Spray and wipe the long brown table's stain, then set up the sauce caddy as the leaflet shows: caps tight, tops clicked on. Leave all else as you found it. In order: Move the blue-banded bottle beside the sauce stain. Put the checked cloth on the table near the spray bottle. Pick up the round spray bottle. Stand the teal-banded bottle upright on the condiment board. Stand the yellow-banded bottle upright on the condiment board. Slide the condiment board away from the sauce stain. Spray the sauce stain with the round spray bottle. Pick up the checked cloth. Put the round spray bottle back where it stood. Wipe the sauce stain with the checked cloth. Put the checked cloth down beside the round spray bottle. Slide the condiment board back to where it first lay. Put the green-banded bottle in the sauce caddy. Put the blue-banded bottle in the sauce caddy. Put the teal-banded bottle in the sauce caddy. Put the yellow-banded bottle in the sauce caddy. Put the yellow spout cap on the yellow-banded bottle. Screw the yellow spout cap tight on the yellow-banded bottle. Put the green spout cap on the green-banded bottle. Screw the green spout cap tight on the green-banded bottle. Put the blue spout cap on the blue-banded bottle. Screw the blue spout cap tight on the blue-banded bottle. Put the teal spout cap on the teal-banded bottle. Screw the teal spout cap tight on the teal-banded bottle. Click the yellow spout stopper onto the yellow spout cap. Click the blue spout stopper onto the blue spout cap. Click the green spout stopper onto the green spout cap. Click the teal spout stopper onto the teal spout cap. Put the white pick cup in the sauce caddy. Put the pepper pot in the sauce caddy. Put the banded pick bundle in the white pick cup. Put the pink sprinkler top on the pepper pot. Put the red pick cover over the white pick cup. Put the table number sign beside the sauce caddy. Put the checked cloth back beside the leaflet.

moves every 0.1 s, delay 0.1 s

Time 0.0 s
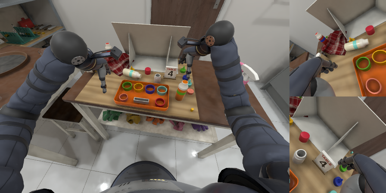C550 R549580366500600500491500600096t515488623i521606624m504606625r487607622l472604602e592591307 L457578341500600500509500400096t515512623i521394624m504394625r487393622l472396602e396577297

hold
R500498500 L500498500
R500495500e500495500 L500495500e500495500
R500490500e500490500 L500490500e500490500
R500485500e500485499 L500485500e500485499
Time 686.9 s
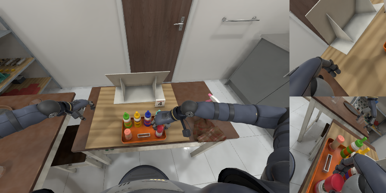C550 R521645315500600499401500511032t515522624i524568625m506569625r490543556l478541551e619576291 L415637334500600500470500405059t515490625i524416625m507416626r490460566l478461560e363562250

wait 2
R501502500
R501504500
R501508499
R500510499
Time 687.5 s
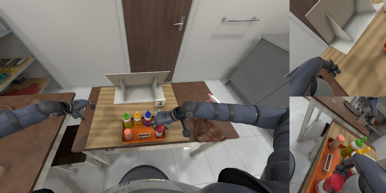C550 R522645315500600499401500511032t515522624i524568625m506569625r490543556l478541551e619576291 L415637334500600500470500405059t515490625i524416625m507416626r490460566l478461560e363562250

R499511499
R500511500
R500510500
R500510500
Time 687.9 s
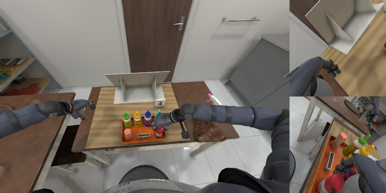C550 R522650315500600499401500511032t515522624i524568625m506569625r490543556l478541551e618578291 L415637334500600500470500405059t515490625i524416625m507416626r490460566l478461560e363562250

R500510500
R500510500
R500506500
hold
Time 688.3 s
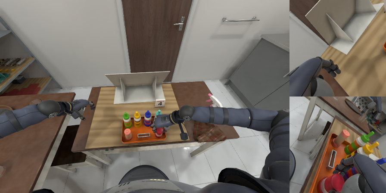C550 R521654315499600499401500511032t515522624i524568625m506569625r490543556l478541551e617580291 L415637335500600500470500405059t515490625i524416625m507416626r490460566l478461560e363562250

hold
hold
R501501500
R500500500t501516496i498491498m500493498
R500500500t500506499i499497499m500497499
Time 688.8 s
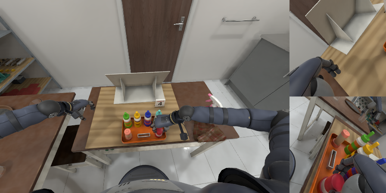C550 R521654315500600500401500511032t515522624i524568625m506569625r490543556l478541551e617580291 L415637335500600500470500405059t515490625i524416625m507416626r490460566l478461560e363562251

Rt500499500i500501500m500501500
Rt500498500i500502500m500502500
Rt500497500i500503500m500503500
R500500500t500496500i500504500m500504500
Rt500491500i500511500m500511500r500498504l500500503
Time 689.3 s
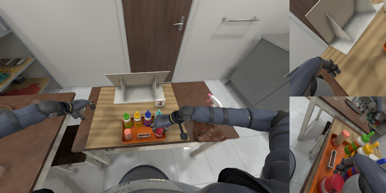C550 R521654315500600500401500511037t514519624i524571625m506571625r490543556l478541551e617580291 L415637335500600500470500405059t515490625i524416625m507416626r490460566l478461560e363562250

Rt501494500m500509500r500499504l500499503
Rr500498507l501498506
Rl500499504
Rr500500504l500500503
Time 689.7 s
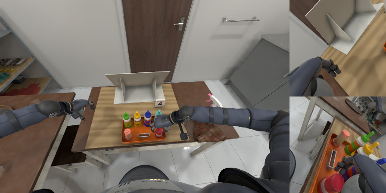C550 R521654315500600499401500511054t515512624i524581625m506581625r490541560l478540554e617580291 L415637335500600500470500405059t515490625i524416625m507416626r490460566l478461560e363562250

Rr500500502l500500502
R500497500r500500502
R500481500
R500463500r500500501l500500501
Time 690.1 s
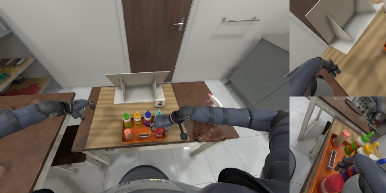C550 R521653315500600499401500511055t515512624i524582625m506582625r490541565l478540558e617580291 L415637334500600500470500405059t515490625i524416625m507416626r490460566l478461560e363562250

R500454500r500500501e508478501
R500454499e506478502
R500454500l501499501
R500455502500501500500t500501500
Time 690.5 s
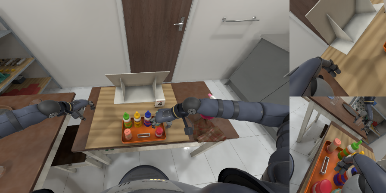C550 R521636315500600500401500511055t515512624i524582625m506582625r490540566l478540559e620572291 L415637335500600500470500405059t515490625i524416625m507416626r490460566l478461560e363562250

R502461512500508500500i500499500m500499500
R503472523500516500500t500503500i500497500m500497500
R504492536500525500500t500506500l500500499
R505511544500531500500t500503500i500497500m500497500
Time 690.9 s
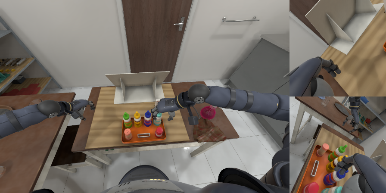C550 R522620320500600500403500522053t515513624i524581625m506581625r490540566l479539560e621566291 L415637335500600500470500405059t515490625i524416625m507416626r490460566l478461560e363562251

R505521546500533500500t500504500i500498500
R505523547500533500500t500510499i500494500m500495499r500500497l500501498
R506523547500533500500t500501500i500499500m500499500r500499500l500500501e484516513
R506524547501533500500t500506499i500496499m500496499r500500499l500500499e482517514
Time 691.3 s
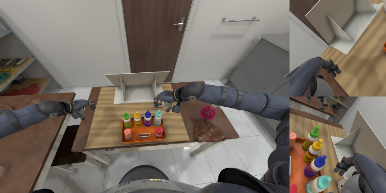C550 R524626339500600499423500564042t515519624i524576625m506577625r490540565l479539559e618571294 L415637334500600500470500405059t515490625i524416625m507416626r490460566l478461560e363562250

R506524547501534500500t500498501i500498500m500498501r500500502l500500501e477519516
R505523547501534499500t500503500i500497500m500499500r500501500
R505523547501533499500t499500500m500498500r500500501
R505522543501531500500t500505499i500498500m500497500
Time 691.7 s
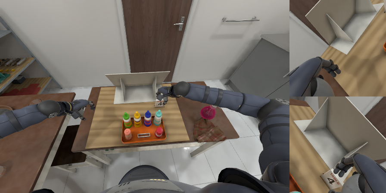C550 R527636359500600499463500593037t515522624i524573625m506574625r490540566l478539559e609579301 L415637335500600500470500405059t515490625i524416625m507416626r490460566l478461560e363562250

R503515527501520500500t501512498i499495499m500494499r500500498l501500498
Rt500501500i500499500m501500500r499500500l501500500
Rt500495501m500501500r500500501l500500501
R500500499500500499500
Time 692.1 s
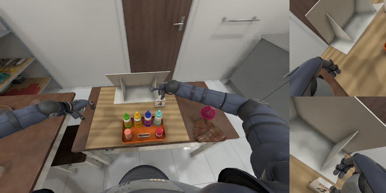C550 R528642371499600500492500600025t516530623i523569625m506570624r490540565l479539558e600584305 L415638334500600500470500405059t515490625i524416625m507416626r490460566l478461560e363562250

hold
hold
hold
R500500499
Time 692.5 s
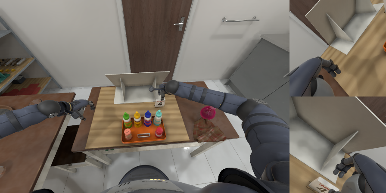C550 R528642371500600500492500600034t515522624i524571625m506571625r490540566l478539560e600584306 L415638334500600500470500405059t515490625i524416625m507416626r490460566l478461560e363562250

R501507499
R501519500500499500500
R500528500
R500530500e496510497
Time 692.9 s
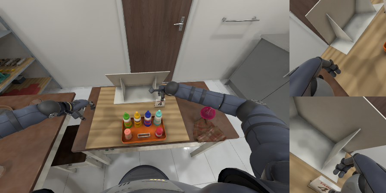C550 R528645371500600500491500600034t515522624i524571625m506571625r490540566l478539560e599586305 L415637335500600500470500405059t515490625i524416625m507416626r490460566l478461560e363562251

R500523500
R500511499
hold
hold
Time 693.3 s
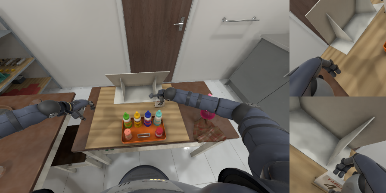C550 R528655371500600500491500600034t515522624i524571625m506572625r490540566l478539560e598589304 L415637334500600500470500405059t515490625i524416625m507416626r490460566l478461560e363562250

Rt500505500i500496500m500496500
hold
Rt500505500i500496500m500496500
Rt500505500i500496500m500496500
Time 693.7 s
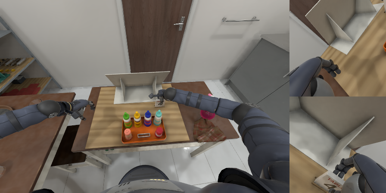C550 R528655371500600500491500600027t515526624i524568625m506569625r490540566l478539560e598589304 L415637334500600500470500405059t515490625i524416625m507416626r490460566l478461560e363562250

Ri500496500m500496500
Rt499504500i500495500m500496500
Rt499504500i500495500m500496500
Rt500504500i500495500m500496500
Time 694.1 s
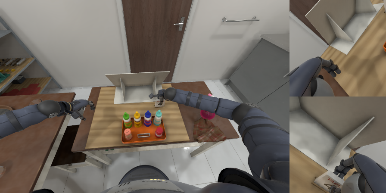C550 R528655371500600500491500600018t515531624i524563625m506564625r490540566l478539560e598589304 L415637335500600500470500405059t515490625i524416625m507416626r490460566l478461560e363562250

Rt500505500i500495500m500496500
Rt500505500i500495500m500496500
Rt500500499i500500499m500496501
Rt500499499i500501499m500498500
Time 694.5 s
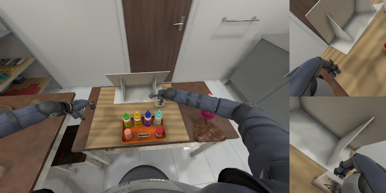C550 R528655371500600500491500600010t515534625i524559626m506560625r490540566l478539560e598589304 L415637334500600500470500405059t515490625i524416625m507416626r490460566l478461560e363562250

Rt501510497i499495498m500498498r500500499l500500499
Rt502520494i498490497m500495496r500500497l501500497
Rt502524492i498488497m500492496
Ri498488496m500491496r500500497l501501497
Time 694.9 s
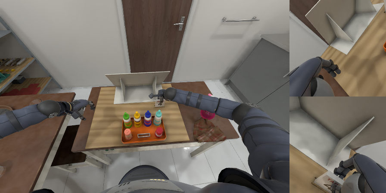C550 R528655371500600500491500600008t515536624i524558625m506559625r490540565l479539559e598589304 L415637334500600500470500405059t515490625i524416625m507416626r490460566l478461560e363562250

Rr500500497l501500498
Rm499490495r500500497l500500498
Rr500500497l500500498
R500490500
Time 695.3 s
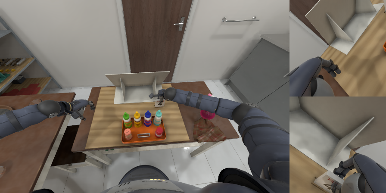C550 R528655371500600500491500600007t515536624i525558626m507558625r490540561l479540555e598589304 L415637335500600500470500405059t515490625i524416625m507416626r490460566l478461560e363562250

R500472500r500500497l500501498
R500457501
R500454499e508480505
R501454500t503521492i497488495r499501499l500501498e507478506
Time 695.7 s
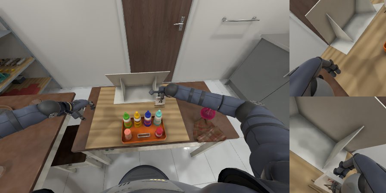C550 R528645371500600500491500600007t515536624i525557626m506558625r491540558l479540553e600585305 L415637334500600500470500405059t515490625i524416625m507416626r490460566l478461560e363562250

R500454500e507479505
R499454499e504482505
R499454497m499491496r500501499e503481505
R495459487
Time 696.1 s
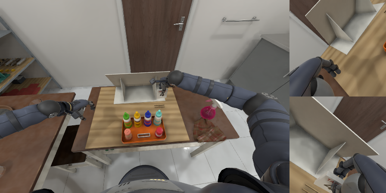C550 R528625371500600500491500600006t515536624i524557625m506558625r490541557l478541551e602577307 L415638334500600500470500405059t515490625i524416625m507416626r490460566l478461560e363562250

R490468472
R485480459r500502499
R482490453
R480496450e494503504
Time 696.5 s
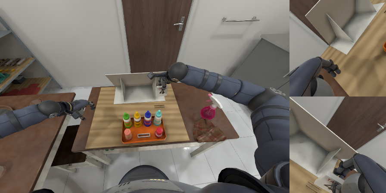C550 R524611360500600500491500600006t515536624i524557625m506558625r490542556l478541551e603572308 L415638334500600500470500405059t515490625i524416625m507416626r490460566l478461560e363562250

R480498449e489503507
R479497449e484505510
R477497449
R474496451e468507517
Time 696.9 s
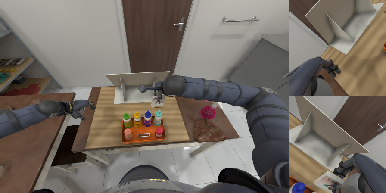C550 R516609339500600501491499600006t515536624i524557625m506558625r490543556l478541551e599574311 L415638334500600500470500405059t515490625i524416625m507416626r490460566l478461560e363562250

R470496453499499500500e459496522
R469500458e456485524
R471509466e456485520
R479520477500500500500e467488513
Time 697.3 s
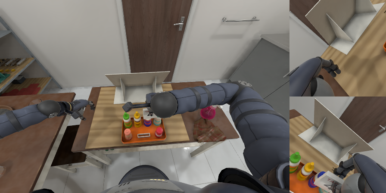C550 R504608319500600500490499600006t515536624i524557625m506558625r490543556l478541551e583573319 L415637335500600500470500405059t515490625i524416625m507416626r490460566l478461560e363562250

R489528488e484488508
R497532496e493488504
R500532499e498498501
R500531499t504521492i497487495m500491496e500508499
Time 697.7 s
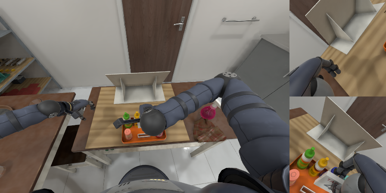C550 R499619313500600501490499600006t515536624i524557625m506558625r490543556l478541551e573567323 L415637335500600500470500405059t515490625i524416625m507416626r490460566l478461560e363562250

R500531500
R500531500
R500532500
R500532499
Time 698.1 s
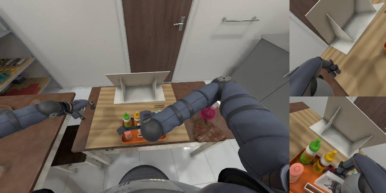C550 R499632313500600500490500600007t515536624i524557625m506558625r490543556l478541551e573573322 L415637334500600500470500405059t515490625i524416625m507416626r490460566l478461560e363562250

R500531500e498515495
R500524500e499509497
R500512500
hold
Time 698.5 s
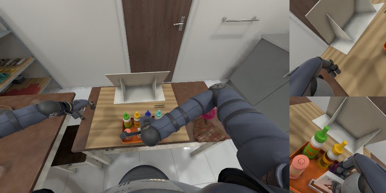C550 R498645313500600500490500600007t515536624i524557625m506558625r490543556l478541551e573579320 L415637335500600500470500405059t515490625i524416625m507416626r490460566l478461560e363562250

hold
R501499500
R500499500500502501500
R498500499500505502500
R498501498500505502500
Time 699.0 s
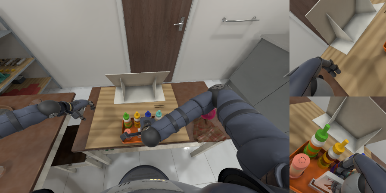C550 R498646313499600500491500600007t515536624i524557625m506558625r490543556l478541551e573580320 L415638334500600500470500405059t515490625i524416625m507416626r490460566l478461560e363562250

R498500499500503501500
hold
R500500500
hold
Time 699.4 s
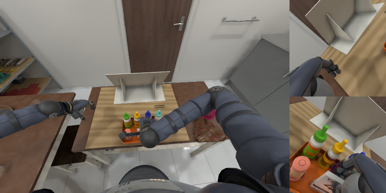C550 R498646312497600500496499600007t515536624i524557625m506558625r490543556l478541551e572582319 L415638334500600500470500405059t515490625i524416625m507416626r490460566l478461560e363562250

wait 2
R501502500500499500500
R502504500500498500500
R502506499
R501506499
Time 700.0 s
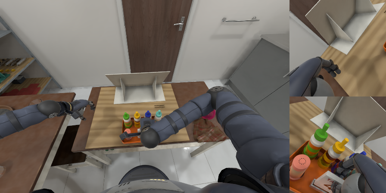C550 R498647312498600500495499600007t515536624i524557625m506558625r490543556l478541551e573582319 L415638334500600500470500405059t515490625i524416625m507416626r490460566l478461560e363562250

R500505500t504520493i497486494
R500506500
R500500500
hold
